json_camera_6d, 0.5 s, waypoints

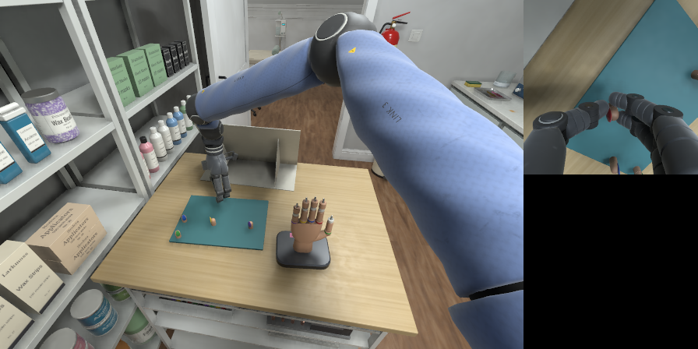R -159 76 928, 2 86 51, 47 44 -76, 4, tips 0 -14 175, 15 7 174, -15 18 178. Camera 1568, 0 -79 -62
{"arm": {"position": [-0.159, 0.076, 0.928], "rotation": [0.880, -0.258, 0.399, 0.475, 0.437, -0.764], "gripper": 0.004, "thumb": [0.000, -0.014, 0.175], "index": [0.015, 0.007, 0.174], "middle": [-0.015, 0.018, 0.178]}}

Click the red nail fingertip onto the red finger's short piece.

{"arm": {"position": [-0.095, 0.039, 0.850], "rotation": [0.893, -0.240, 0.380, 0.449, 0.444, -0.776], "gripper": 0.000, "thumb": [0.000, -0.004, 0.171], "index": [0.015, 0.006, 0.174], "middle": [-0.015, 0.004, 0.173]}}
